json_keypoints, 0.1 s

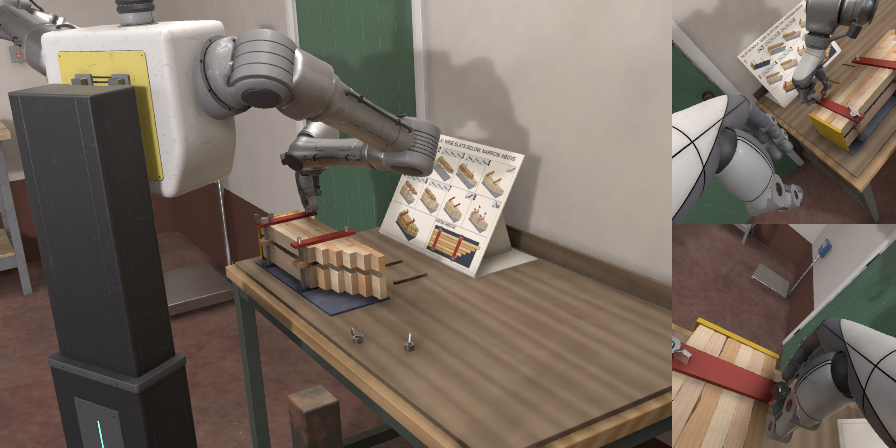R 600 75 141, 0 -1 -100, 65 76 0, 12, tips 16 30 123, 18 70 123, 7 47 80, -11 43 72. L 521 340 314, -7 -7 -99, -66 75 0, 40, tips 14 -23 135, 24 -79 136, 6 -79 135, -11 -79 132. Base. Camera -938 -1058 716, 78 54 -31, 54 -84 -8
{"right": {"points": [600.2, 76.1, 261.1, 590.1, 63.0, 141.2, 610.9, 87.3, 141.1], "thumb": [16.3, 30.2, 122.6], "index": [18.4, 70.2, 123.4], "middle": [6.9, 46.7, 80.2], "ring": [-10.8, 43.5, 71.7]}, "left": {"points": [530.2, 347.9, 433.8, 501.7, 362.4, 314.3, 541.0, 317.2, 314.5], "thumb": [13.9, -22.5, 134.6], "index": [24.4, -78.7, 135.7], "middle": [6.4, -78.6, 135.4], "ring": [-11.5, -79.2, 131.6]}, "base": [0.0, 0.0, 0.000]}

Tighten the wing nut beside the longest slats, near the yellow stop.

{"right": {"points": [600.6, 75.3, 261.2, 591.2, 63.8, 141.1, 611.1, 86.6, 141.2], "thumb": [16.3, 32.6, 121.8], "index": [17.6, 70.9, 123.6], "middle": [6.0, 46.8, 80.5], "ring": [-11.6, 43.5, 71.2]}, "left": {"points": [530.3, 347.6, 433.8, 501.7, 362.4, 314.3, 541.3, 316.9, 314.4], "thumb": [13.6, -22.5, 134.3], "index": [24.4, -78.6, 136.1], "middle": [6.3, -78.1, 135.4]}, "base": [0.2, -0.1, 0.000]}
